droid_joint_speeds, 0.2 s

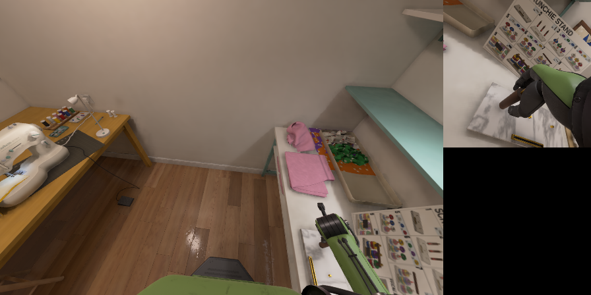R joints -20 37 111 -100 109, 282 -432 865, 0 1 -100, -15 -99 -1, 39, tips 15 20 124, 24 74 125, 6 74 125, -10 40 66. Torso joints 823. Base. Head 5 48. Camera 128 6 1576, 67 6 -74, 9 -100 0

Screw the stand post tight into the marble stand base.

[-0.28, 0.17, 0.16, 0.49, -0.33, 0.59, 0.000, 0.000, 0.000, 0.000, 0.000, 0.000, 0.000, 0.000, 0.000, 0.000, 0.000, 0.000, 0.000, 0.000, 0.000, 0.00, 0.00, 0.00]
